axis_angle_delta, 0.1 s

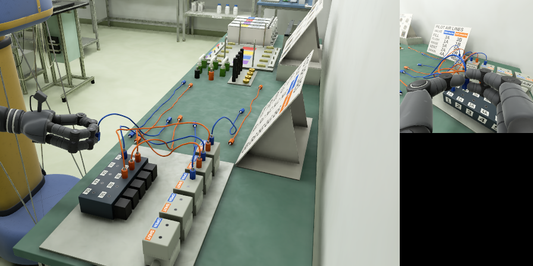R 726 -527 166, 90 38 -22, 39 -92 3, 2, tips 0 -15 159, 15 8 160, -15 12 161. Camera 1176 -1233 622, -22 84 -49, 97 26 2

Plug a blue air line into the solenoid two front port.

position: -0.1 -0.2 -4.4; rotation: 0.47 -0.88 0.00 8.5; gripper: 0.0; thumb: 0.0 1.9 -1.3; index: 0.0 -1.3 -0.8; middle: 0.0 -1.8 -1.0
